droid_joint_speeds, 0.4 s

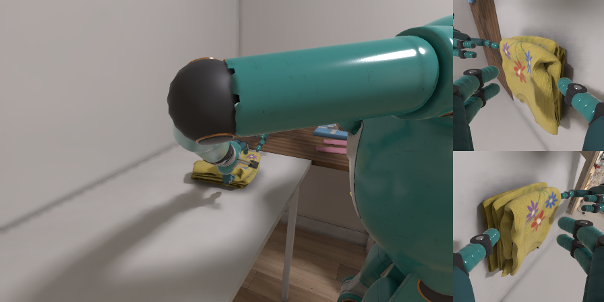R joints 62 73 -79 89 -25 46 66, 464 -198 888, 8 83 -54, -23 55 80, 69, tips 0 -44 146, 12 42 147, -12 42 147. L joints 79 58 -97 105 -28 10 89, 448 19 888, 17 -83 -54, 10 56 -83, 69, tips 0 44 145, 12 -43 147, -12 -43 146. Torso joints 486. Base. Camera 118 694 1229, 44 -82 -37, -88 -48 -1

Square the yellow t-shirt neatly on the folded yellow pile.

[0.00, 0.00, 0.00, 0.00, 0.00, 0.00, 0.00, 0.45, 0.000, 0.000, 0.000, 0.000, 0.000, 0.000, 0.000, 0.000, 0.000, -0.04, -0.05, 0.01, -0.06, 0.01, 0.03, -0.01, 0.45, 0.000, 0.000, 0.000, 0.000, 0.000, 0.000, 0.000, 0.000, 0.000, 0.000, 0.000, 0.000, 0.000]
